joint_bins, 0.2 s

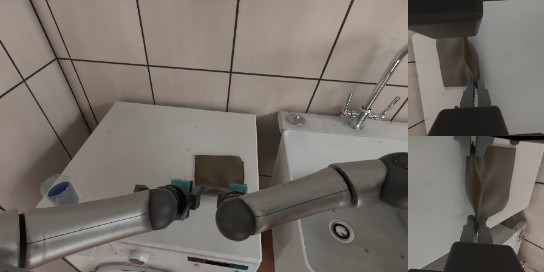R joints 74 -17 -109 89 35 -96 25, 373 168 29, 70 -6 -72, 72 -1 70, 6. L joints 42 92 -81 132 19 -32 -14, 356 277 29, 64 -18 -74, -76 0 -65, 5. Torso joints 259. Camera 30 215 553, 72 10 -69, 14 -99 1

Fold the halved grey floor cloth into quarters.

127 127 123 132 121 126 134 18 128 129 128 129 127 128 129 19 128
